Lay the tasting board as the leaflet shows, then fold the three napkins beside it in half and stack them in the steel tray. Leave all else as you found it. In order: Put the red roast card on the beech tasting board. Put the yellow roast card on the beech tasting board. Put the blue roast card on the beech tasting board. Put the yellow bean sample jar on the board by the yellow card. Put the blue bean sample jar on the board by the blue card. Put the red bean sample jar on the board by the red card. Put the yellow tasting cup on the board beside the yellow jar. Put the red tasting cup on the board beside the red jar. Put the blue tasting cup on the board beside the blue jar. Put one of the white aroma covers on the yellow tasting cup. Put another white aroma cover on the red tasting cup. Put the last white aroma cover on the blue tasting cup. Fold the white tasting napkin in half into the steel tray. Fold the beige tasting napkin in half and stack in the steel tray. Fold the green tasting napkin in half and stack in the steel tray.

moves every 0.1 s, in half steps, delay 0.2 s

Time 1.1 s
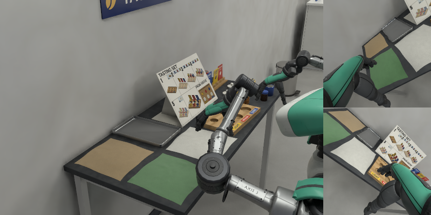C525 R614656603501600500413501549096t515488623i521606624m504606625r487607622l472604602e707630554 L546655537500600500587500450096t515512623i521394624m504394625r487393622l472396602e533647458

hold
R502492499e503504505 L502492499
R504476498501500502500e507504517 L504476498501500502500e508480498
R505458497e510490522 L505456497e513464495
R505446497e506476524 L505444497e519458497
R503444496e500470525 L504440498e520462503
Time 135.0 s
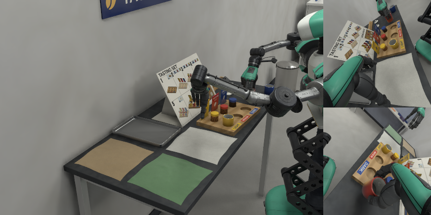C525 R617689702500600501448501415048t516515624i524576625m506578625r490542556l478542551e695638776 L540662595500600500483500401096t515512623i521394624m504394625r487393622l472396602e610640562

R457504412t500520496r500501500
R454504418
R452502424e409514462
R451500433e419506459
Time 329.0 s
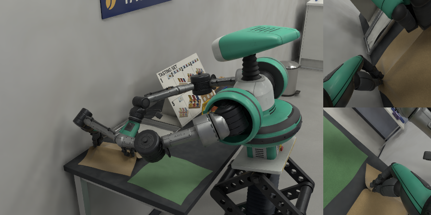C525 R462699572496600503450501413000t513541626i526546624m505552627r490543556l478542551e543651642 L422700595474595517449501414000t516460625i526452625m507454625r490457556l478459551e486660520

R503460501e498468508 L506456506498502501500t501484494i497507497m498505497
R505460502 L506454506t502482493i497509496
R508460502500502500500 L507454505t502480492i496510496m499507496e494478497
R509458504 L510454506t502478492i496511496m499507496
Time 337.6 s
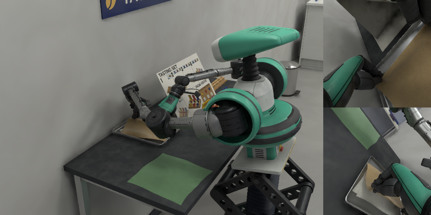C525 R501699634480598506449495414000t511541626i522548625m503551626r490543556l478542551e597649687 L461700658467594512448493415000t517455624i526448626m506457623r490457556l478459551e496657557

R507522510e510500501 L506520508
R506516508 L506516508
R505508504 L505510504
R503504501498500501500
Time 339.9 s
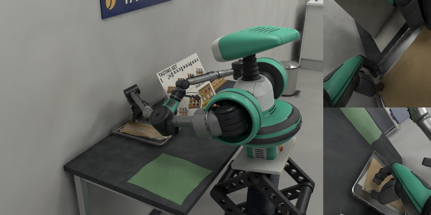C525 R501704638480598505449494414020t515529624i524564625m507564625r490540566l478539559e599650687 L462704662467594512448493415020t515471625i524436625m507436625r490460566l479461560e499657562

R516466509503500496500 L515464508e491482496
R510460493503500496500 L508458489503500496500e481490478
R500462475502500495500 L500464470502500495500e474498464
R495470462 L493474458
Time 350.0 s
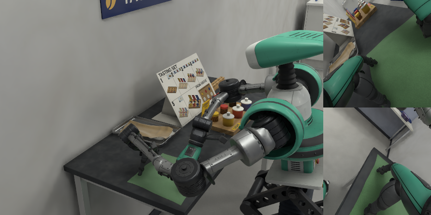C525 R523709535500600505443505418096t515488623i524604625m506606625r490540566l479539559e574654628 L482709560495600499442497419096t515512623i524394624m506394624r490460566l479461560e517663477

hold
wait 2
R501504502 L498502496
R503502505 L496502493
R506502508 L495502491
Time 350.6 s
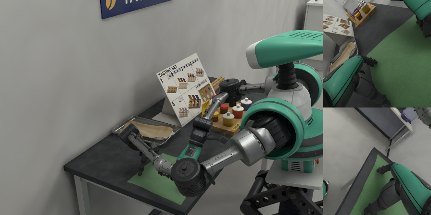C525 R523709535500600505443504418096t515488623i524604625m506607625r490540566l479539559e575655629 L482709560495600500442497419096t515512623i524394624m507394625r490460566l479461560e517663477

R507502510m500497501 L494502489m500502501
R506502508 L493502490
R506504508m500495501 L493502490m500504502
R506504511 L493502490m500506502
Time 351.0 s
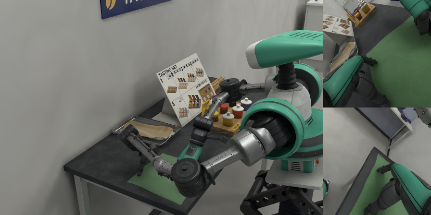C525 R524709536500600505442504418096t515488623i524604625m506609625r490540566l479539559e576655630 L481709559495600500441497419096t515512623i524394624m507391625r490460566l479461560e517663476

R506502511m500494501 L493502490m500507502
R507502510m500493501 L493502490m500508501
R507504510i500502499m499493501 L492504489m500509501
R506504511m500493501 L493502488m500509501
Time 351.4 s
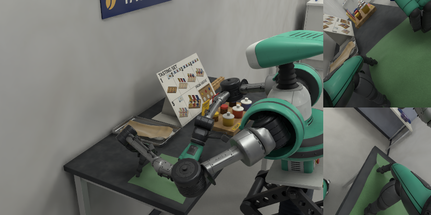C525 R525709538500600505442504418096t515488623i524605625m507609625r490540566l479539559e577655632 L480709557495600500441497419096t515512623i524394624m507390625r490460566l479461560e517663476

R506502511 L493502488
R506502508m500493502 L492502489m500508501
R506504508 L492504489
R506504511 L492502489
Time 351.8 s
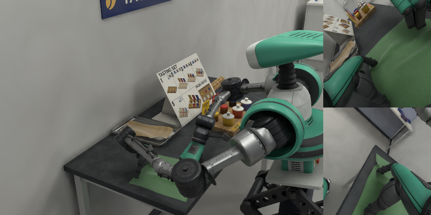C525 R527709540500600505443504418096t515488623i523604625m506607625r490540566l479539559e578655634 L479709555495600500441497419096t515512623i524394624m507393625r490460566l479461560e517663475

R506504511 L492502489
R505504509i500503499m500493501 L494502492
Rm500492501
Lm499506502
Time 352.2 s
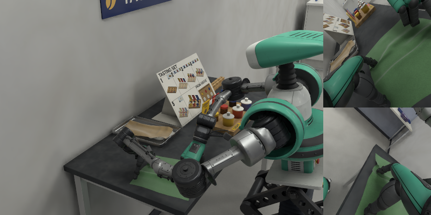C525 R528709541499600505442504418096t515488623i523603625m506608625r490540566l479539559e579655635 L477709553495600500441497419096t515512623i524394624m507394625r490460566l479461560e518663475

hold
hold
hold
Lm500505501
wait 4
Rm500492502 Lm499505500
hold
Lm499504500
R501504502
hold
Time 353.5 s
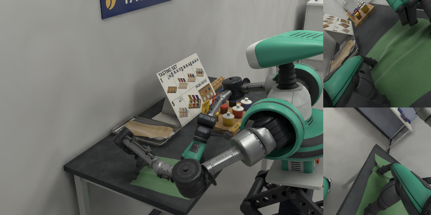C525 R528709542499600505443503418096t515488623i523605625m506606626r490540566l479539559e579655636 L477709553495600500441497419096t515512623i524394624m506394625r490460566l479461560e518663475

hold
Rm500493501
hold
Lm500503501
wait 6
Rm500493500 Lm500503502
hold
hold
Rm500495501
Rm500496501 Lm500502500
hold
hold
Rm500496501
Rm500497501
hold
Lm500502500
hold
Rm500498501
hold
hold
Rm501498501
hold
hold
Rm500499501
hold
Lm499501501
hold
hold
Rm500500501
hold
hold
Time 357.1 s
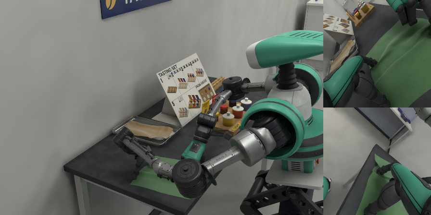C525 R528708542499600505442503418096t515488623i523605625m506605626r490540566l479539559e579655636 L477709553495600500441497419096t515512623i524394624m506394625r490460566l479461560e518662475

Rm500501500
hold
Lm500501500
hold
Rm500501499
hold
hold
hold
Lm500501501
hold
Rm500501501
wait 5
L498504496498498501500
R500504504502496499500m500502500 L499504494498496501500
R499502507502492499500 L499502489498494501500m500501500
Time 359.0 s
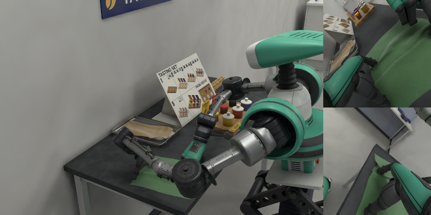C525 R528709542499600505442504418096t515488623i523605625m506606625r490540566l479539559e579655636 L477709553495600500441497419096t515512623i524394624m506394626r490460566l479461560e518662475

R499502510502492499500 L499502489498492501500
R498502508501492497500 L498502488498492501500m500503500
R499502510501492497500m500498501 L499502489498492501500
R499502510502492499500 L499502489498492501500m500505501
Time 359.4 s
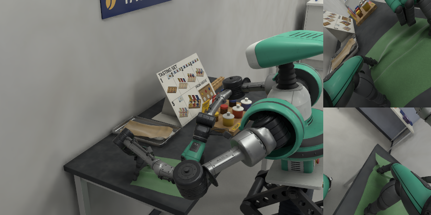C525 R528709543499600505446504416096t515488623i523605625m507609625r490540566l479539559e580655637 L477709551495600499445497416096t515512623i524394624m506391625r490460566l479461560e518662472

R499502510502492499500m500495501 L499502489498492501500
R499502510502492499500m500494501 L500504487498492501500m500506501
R500502509502492499500m500493501 L501502488500492500500
R500502509502494499500m499493501 L498502488500492500500m500507501
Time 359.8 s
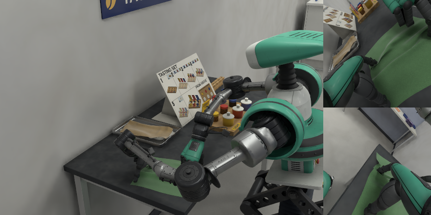C525 R528709545499600505452504413096t515488623i523605625m507611625r490540566l479539559e581654638 L477709549495600499450496414096t515512623i524394624m506391625r490460566l479461560e519662469

R499504510502494499500m499492501 L499502489498492501500m500507502
R499504510502492499500 L499502489498492501500
R499502512502492499500m500492501 L499504489497492499500
R499502512502492499500 L499504489497492499500
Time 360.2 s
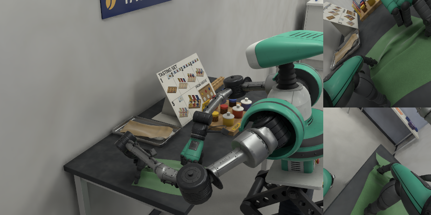C525 R528709547498600505456504410096t515488623i523605625m506609625r490540566l479539559e581654639 L477709547494600499455497411096t515512623i524394624m506393625r490460566l479461560e521662466

R499504510501492497500 L501504488498492501500
R499504507501494497500m500495501 L499504489498492501500m501507501
L498504492m501508501
Rm500495502
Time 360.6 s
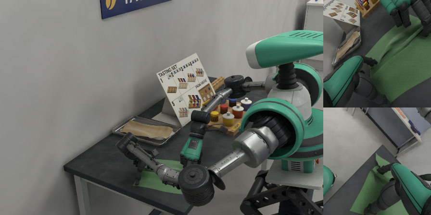C525 R528709548499600505461504408096t515488623i523605625m506606625r490540566l479539559e582654639 L477709545495600499460497408096t515512623i524394624m506392625r490460566l479461560e522661464

R499504503502500499500
Lm500507501
hold
hold
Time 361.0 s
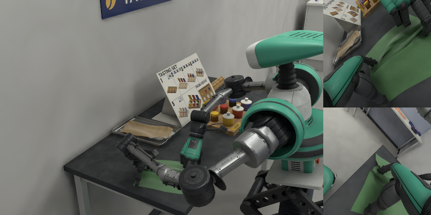C525 R528709549498600505462504407096t515488623i523605625m506606626r490540566l479539559e582654640 L477709545495600499461497408096t515512623i524394624m507394625r490460566l479461560e522661463

hold
hold
hold
Lm499507502
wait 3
Rm501495500
hold
hold
Lm500506501
hold
hold
Rm500495501
R500504500 L499504498m500506500
R500504496502502499500m500496502 L501504502497502499500
R498502492502506499500 L502502508497506499500
R497504490502506499500 L501502511498508501500m500505501
R497504490502506499500 L502502512498506501500m500503501
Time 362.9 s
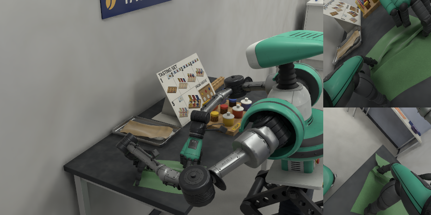C525 R528709548498600505462504408096t515488623i523605625m506605625r490540566l479539559e582654639 L477709545495600499461497408096t515512623i524394624m506395625r490460566l479461560e522661463

R499504489502506499500m499501500 L504502512498506501500m500500501
R498504488504508498500m499504500 L504504512498506501500m500497500
R496504488m499506499 L503504514499508498500m501494500
R496502488502506499500m500509499 L504504516499508498500m501491500
